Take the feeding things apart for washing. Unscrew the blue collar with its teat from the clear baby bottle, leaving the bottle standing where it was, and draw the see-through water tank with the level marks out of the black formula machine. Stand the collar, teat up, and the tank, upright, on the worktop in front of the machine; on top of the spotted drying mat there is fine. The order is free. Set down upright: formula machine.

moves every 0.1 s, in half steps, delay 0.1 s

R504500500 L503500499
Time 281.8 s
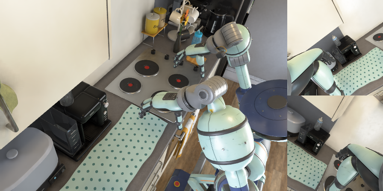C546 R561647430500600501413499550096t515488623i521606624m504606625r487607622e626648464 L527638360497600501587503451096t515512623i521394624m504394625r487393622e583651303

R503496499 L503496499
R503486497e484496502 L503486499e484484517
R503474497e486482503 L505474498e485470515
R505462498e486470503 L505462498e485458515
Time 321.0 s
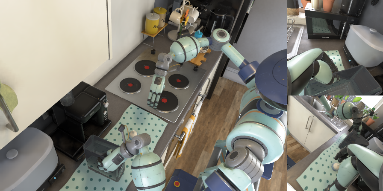C546 R536721458499600500467499406083t515498624i521596626m504596626r487596622e617658512 L475723369449575543548484586000t516459624i521448625m507447625r487447622e545727307

hold
hold
L503498497t507463479i499517492r502508496
L503500497503500497500t503483494i500507497m499505498r501503499
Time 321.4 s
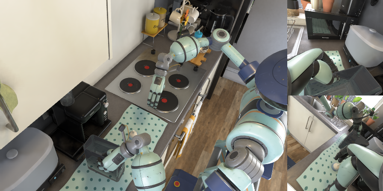C546 R536721458499600500467499406083t515498624i521596626m504596626r487596622e617658512 L475723369449575542548485586000t516459624i521448625m507447625r487447622e545727307

L503502497506498496500t500501500i500499500m500499500r500499500
L503504497
Lt500500499r499499500
L501502498503500499500t500499499i500499500m500499500r500499500
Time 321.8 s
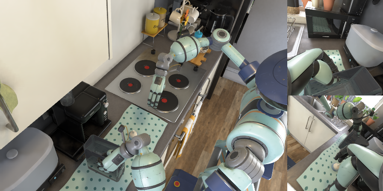C546 R536721458499600500467499406083t515498624i521596626m504596626r487596622e617658512 L475723369450575543548482586001t516462625i521447625m507446625r487446622e546727307

Lt500501499i500497500m501497500r500497500
L503500497t500505499i500493500m500493500r500493500
Lt499510499i500490500m499489500r500491500
Lt499512500i500488501m498489501r500490500
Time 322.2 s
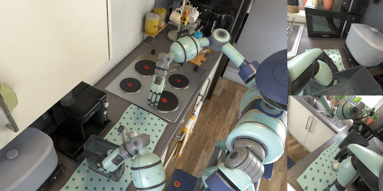C546 R536721458499600500467499406083t515498624i521595626m504596626r487596622e617658512 L474724369450575544548481586006t516464624i521444625m507443625r487443622e546728307

Lt500511501i500488501m498488501r500489500
Lt500510500i500488500m498489500r500489500
Lt500510501i500488500m499488500r500488500
Lt500509500i500491500m499491500r500490500
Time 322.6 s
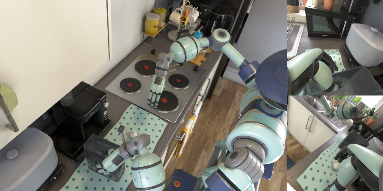C546 R536721458499600500467499406083t515498624i521596626m504596626r487596622e617658512 L475724369450575544547481586033t515477624i521429626m505429626r487430622e546728307

Lm500495500
Lm500499500
Lt500501500
hold
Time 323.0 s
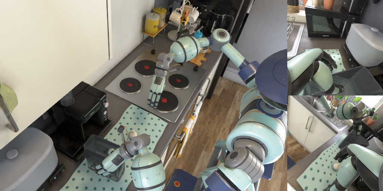C546 R536721458499600500467499406083t515498624i521595626m504596626r487596622e617658512 L475724369450575544547481586050t515486624i521421626m504420625r487420622e546728307

hold
hold
hold
hold
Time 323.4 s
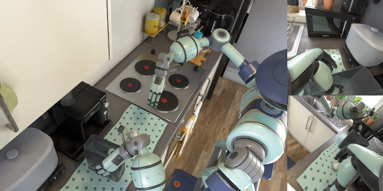C546 R536721458499600500467499406083t515498624i521596626m504596626r487596622e617658512 L475724369450575544547481586050t515486624i521421626m504421625r487420622e546728307

L503496497
L503484497
L506470496
L510454496
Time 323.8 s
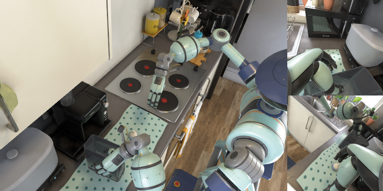C546 R536721458499600500467499406083t515498624i521596626m504596626r487596622e617658512 L475722369450575544547481586050t515486624i521421626m504421625r487420622e545727307

L515440496
L515426496e465444507
L514418493e461404479
L514416488500500500500e468390469
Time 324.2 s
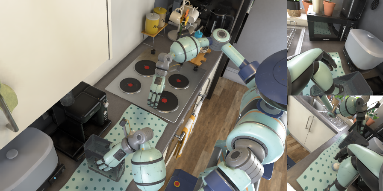C546 R536721458499600500467499406083t515498624i521596626m504596626r487596622e617658512 L477710369450575544548481586050t515486624i521421626m504421625r487420622e541721308

L514422487e476400479
L512434488e482426490
L508456492e488456503
L504478495
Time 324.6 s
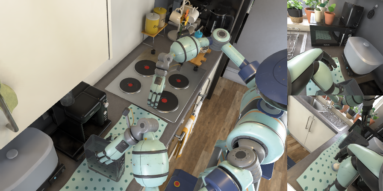C546 R536721458499600500467499406083t515498624i521596626m504596626r487596622e617658512 L479694367450575544547481586050t515486624i521421626m504421625r487420622e537699300

hold
hold
hold
hold
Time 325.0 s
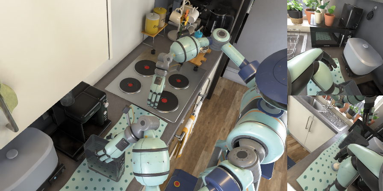C546 R536721458499600500467499406083t515498624i521596626m504596626r487596622e617658512 L479691366450575544548481586050t515486624i521421626m504421625r487420622e537696300

hold
hold
hold
hold
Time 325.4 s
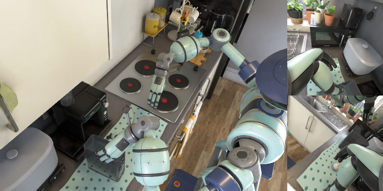C546 R536721458499600500467499406083t515498624i521596626m504596626r487596622e617658512 L479691366450575544548481586050t515486624i521421626m504421625r487420622e537696300

hold
hold
hold
hold
